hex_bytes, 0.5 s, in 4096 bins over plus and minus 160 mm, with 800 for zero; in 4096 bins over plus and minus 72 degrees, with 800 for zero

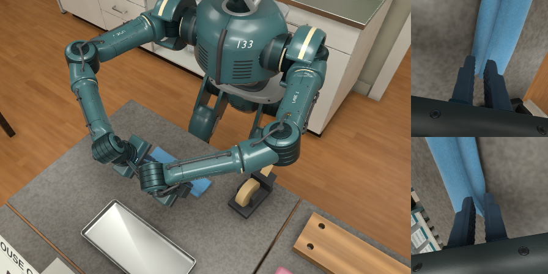R -181 840 577, 32 86 40, -53 51 -68, 12. L -63 836 485, 30 87 38, 54 -49 68, 12. Base. Camera 877, -1 78 62, 100 1 0

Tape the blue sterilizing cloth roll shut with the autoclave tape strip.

7016A17406E6803805E48572C156D79837F7829B61800800800
